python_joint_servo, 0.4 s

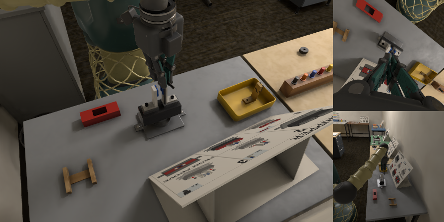R joints 116 27 87 95 -66 -96 -133, 707 12 215, 1 2 -100, -37 93 1, 4. Torso joints 464. Camera 1069 -88 601, -55 17 -81, 30 96 0
arm.servo_j([2.028, 0.465, 1.525, 1.650, -1.151, -1.679, -2.315])
arm.gripper.move(0.004)
torso.move(0.464)

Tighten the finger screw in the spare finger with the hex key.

arm.servo_j([2.020, 0.513, 1.537, 1.670, -1.167, -1.699, -2.476])
arm.gripper.move(0.000)
